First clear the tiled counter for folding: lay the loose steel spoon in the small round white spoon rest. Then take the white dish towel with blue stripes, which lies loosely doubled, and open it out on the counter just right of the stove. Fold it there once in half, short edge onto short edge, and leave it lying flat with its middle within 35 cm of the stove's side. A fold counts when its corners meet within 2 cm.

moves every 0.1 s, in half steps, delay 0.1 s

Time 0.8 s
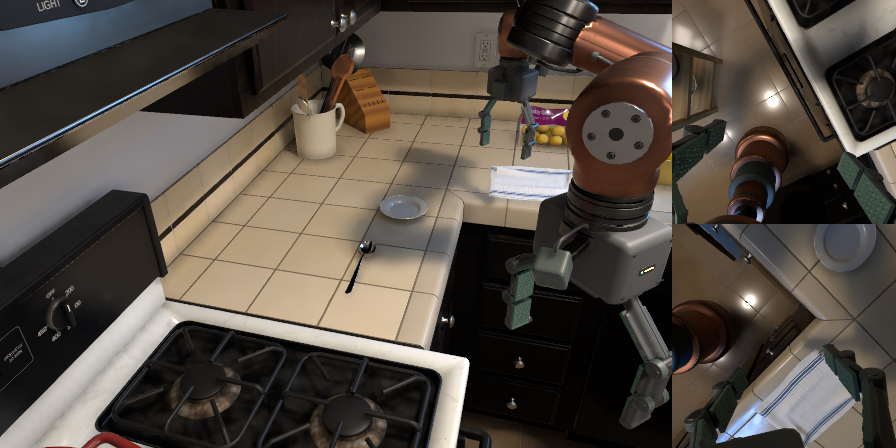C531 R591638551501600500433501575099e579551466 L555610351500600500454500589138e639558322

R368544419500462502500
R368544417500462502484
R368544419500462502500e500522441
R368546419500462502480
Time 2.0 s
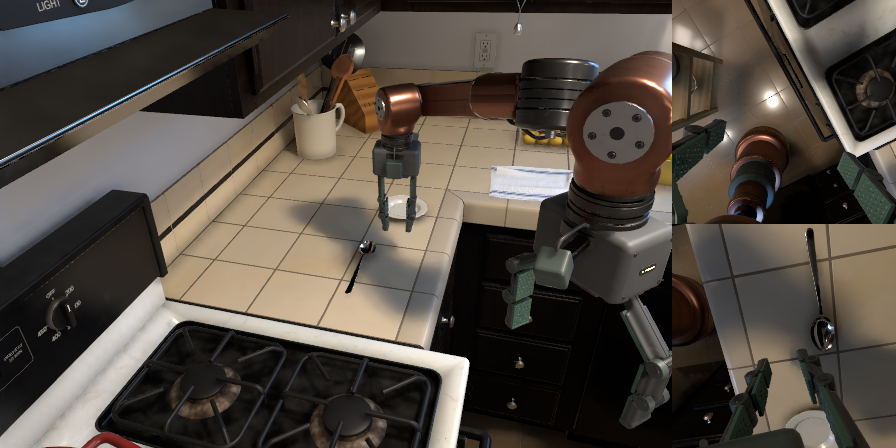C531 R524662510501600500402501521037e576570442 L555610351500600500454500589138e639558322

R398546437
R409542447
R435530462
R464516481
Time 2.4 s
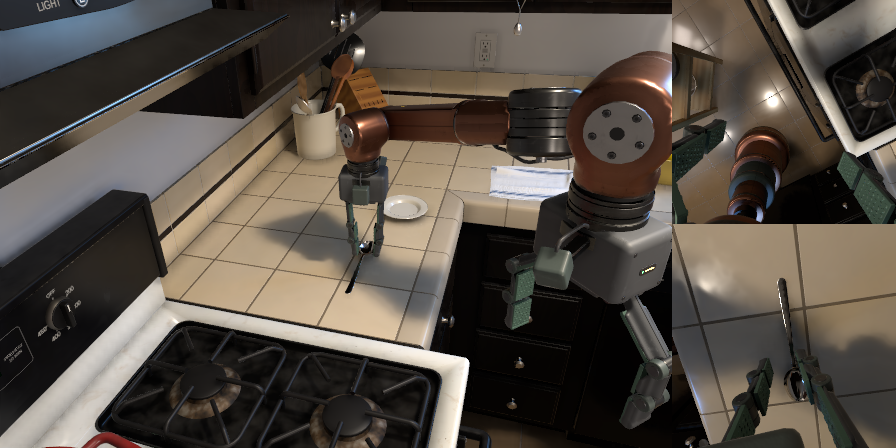C531 R507670500501600500402501520034e574580444 L555610351500600500455500589138e639558322

hold
hold
hold
hold
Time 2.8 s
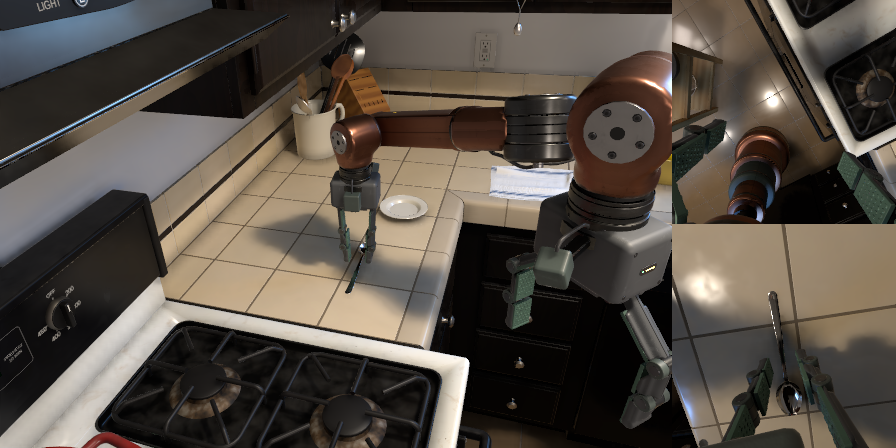C531 R504672498500600500402500520034e573583445 L555609351500600500454500589138e639558322

R500498500
hold
hold
R500496500
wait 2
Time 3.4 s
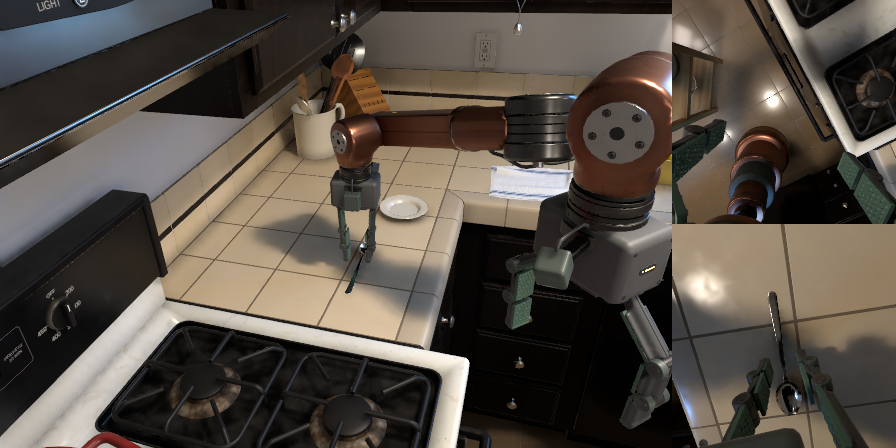C531 R504671498500600500402500520034e573583445 L555610351500600500454500589138e639558322

R502498500
hold
hold
R504512501500506500497
R506524503500512500496e497510504
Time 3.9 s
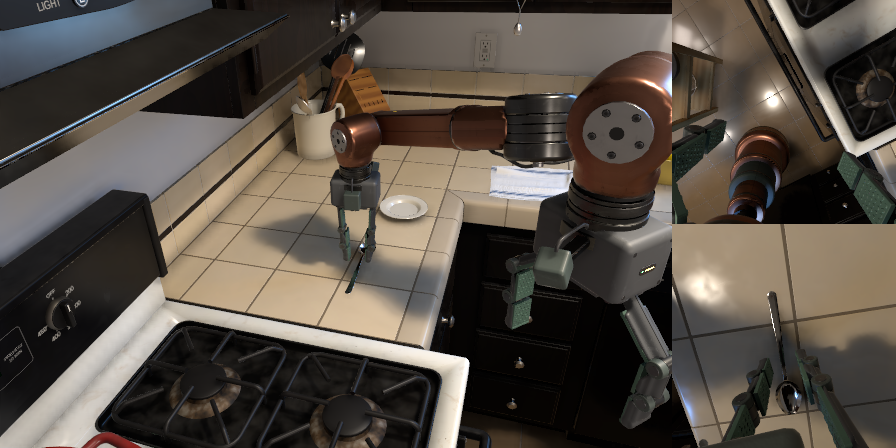C531 R504671498500600500402500520034e573583445 L555610351500600500455500589138e639558322

R508534503500518500500e497514504
R505534505500518500490
R504522503
R502512498500506500483
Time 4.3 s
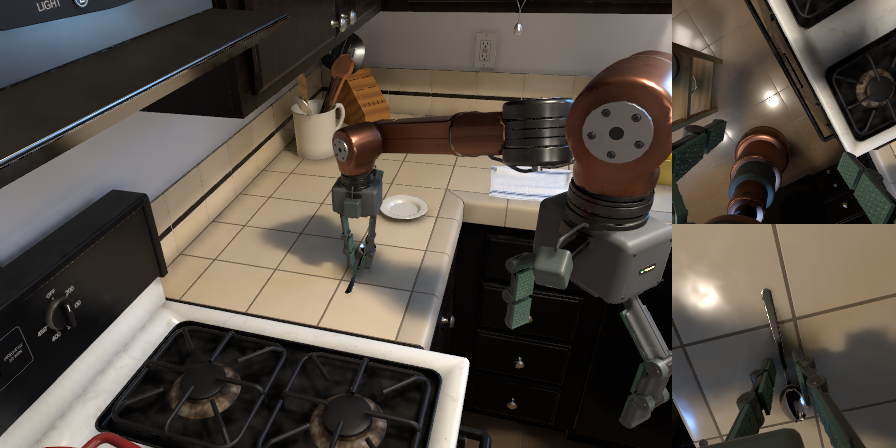C531 R505676499500600500404500529023e573585446 L555609351500600500455500589138e639557322

hold
R501500496500502500484
hold
R501498496
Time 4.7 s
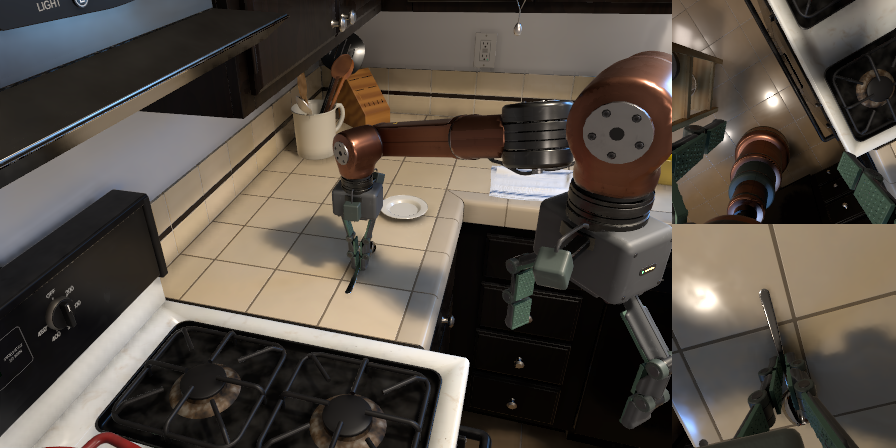C531 R505677499500600500405500531007e573586446 L555610351500600500454500589138e639557322

hold
hold
hold
hold
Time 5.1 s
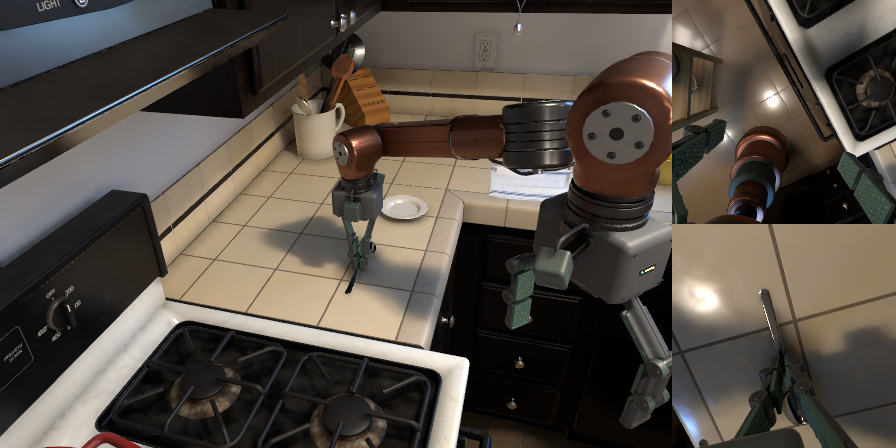C531 R505677498500600500405500531006e573586445 L555610351500600500454500589138e639557322

R506474513
R511452526
R518438545500510500500
R522444556500520500500
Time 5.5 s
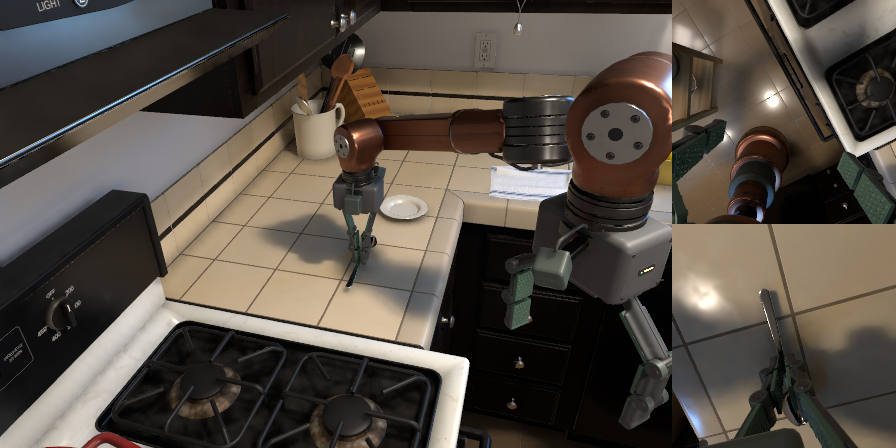C531 R506673501500600500405500531006e573584445 L555610351500600500454500589138e639557322

R526460562500532500500
R525478564500540500500
R525488564500544500500
R527494566500546498500
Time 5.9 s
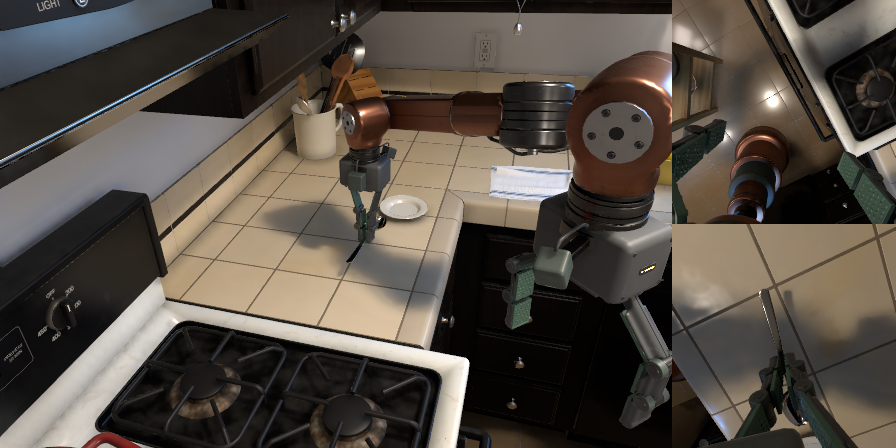C531 R510667511500600500413500549006e573580449 L555610351500600500455500589138e639557322

R529496567500546500500
R529498567502548500500
R529498567502548500500
R527498566502546500500
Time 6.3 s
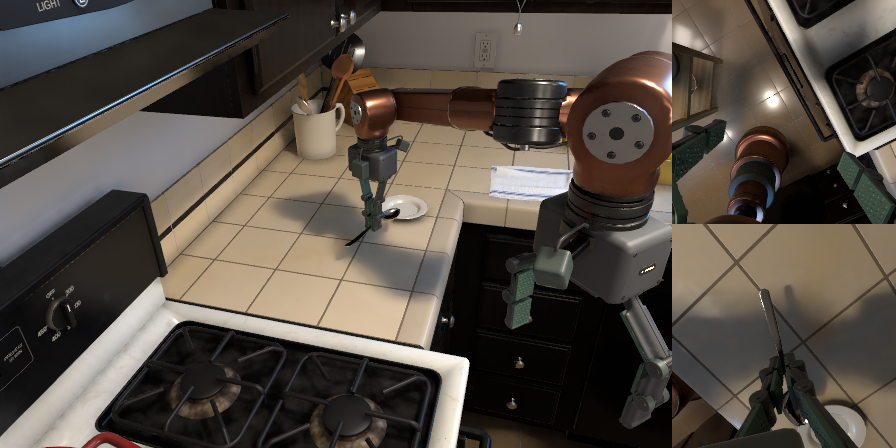C531 R514666522500600500429500571006e572580455 L555610351500600500454500589138e639557322

R527496566500546500500
R527498566500546500500
R527498566500546500500
R527498566500546500500
